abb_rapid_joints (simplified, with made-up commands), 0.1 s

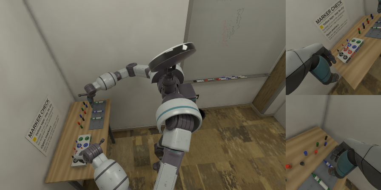R joints 59 53 -61 95 44 -93 111, 697 -390 944, 3 25 -97, 29 -93 -23, 30, tips 22 33 153, 34 83 154, 9 83 155. L joints 36 53 -31 124 47 -77 28, 581 227 1045, 0 0 -100, -94 34 0, 40, tips 21 -28 153, 34 -88 154, 9 -88 154. Torso joints 567. Base. Camera 189 689 2056, -1 -72 -69, -100 6 -5
T_ROB_R: MoveAbsJ [59.0,53.3,-60.5,95.1,44.2,-92.6,110.9], v10, fine, tool0;
T_ROB_R: g_MoveTo 30.1;
T_ROB_R: Set_thumb [21.7,32.8,153.1];
T_ROB_R: Set_index [34.1,83.5,154.4];
T_ROB_R: Set_middle [9.0,83.0,154.6];
T_ROB_L: MoveAbsJ [36.3,52.9,-31.3,124.4,46.9,-77.5,28.1], v10, fine, tool0;
T_ROB_L: g_MoveTo 39.7;
T_ROB_L: Set_thumb [21.3,-28.0,153.3];
T_ROB_L: Set_index [33.9,-88.2,154.4];
T_ROB_L: Set_middle [9.3,-87.9,154.3];
Set_torso [567.3];
Set_base [0.0,0.0,0.0];

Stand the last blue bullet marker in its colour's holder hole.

T_ROB_R: MoveAbsJ [60.4,51.6,-63.3,92.9,40.0,-99.4,115.1], v150, fine, tool0;
T_ROB_R: Set_thumb [21.8,32.4,153.3];
T_ROB_R: Set_index [33.6,83.0,154.4];
T_ROB_R: Set_middle [9.0,83.2,154.7];
T_ROB_L: MoveAbsJ [36.4,52.9,-31.3,124.4,47.0,-77.4,28.0], v20, fine, tool0;
T_ROB_L: g_MoveTo 39.9;
T_ROB_L: Set_thumb [21.5,-28.0,153.3];
T_ROB_L: Set_index [33.8,-87.6,154.7];
T_ROB_L: Set_middle [9.3,-87.4,154.2];
Set_base [-0.1,0.1,0.0];
